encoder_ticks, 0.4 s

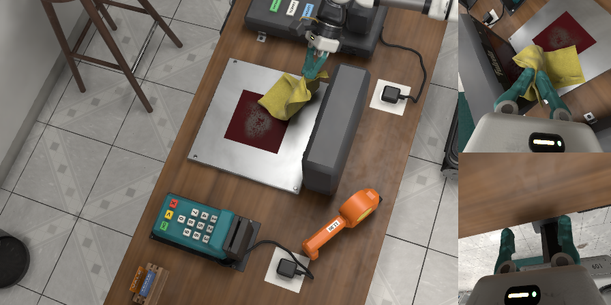R joints -32 20 2 105 -1 55 35, 399 46 59, 1 0 -100, 0 -100 0, 72. L joints 25 64 42 32 98 -79 35, 642 449 152, 15 71 -69, 62 -61 -49, 2. Torso joints 612. Camera 437 1037 1256, 26 -29 -92, -92 -36 -14
1689,2279,2076,3237,2033,2672,2441,72,2336,2780,2529,2412,3158,1153,2448,2,612

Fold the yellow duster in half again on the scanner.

1689,2279,2076,3237,2033,2672,2441,72,2338,2778,2527,2420,3156,1148,2425,5,612
